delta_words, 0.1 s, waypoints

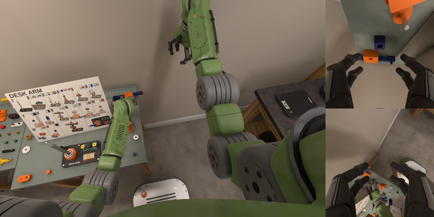R 80 522 580, -11 99 12, 67 16 -72, 49, tips 19 -33 146, 18 32 147, -18 33 147, -18 -34 147. L -223 790 484, -22 77 60, -94 -1 -33, 88, tips 19 55 147, 18 -49 147, -18 -50 147, -18 49 147. Base. Camera 860, 0 87 49, 100 0 0

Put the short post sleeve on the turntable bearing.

R left 1 tipaway 0 open 1t500500500i500501500m500500499r500499500 L down 3 ccw 1 close 18t500492500i500512500m500511500r500488500 B500501500
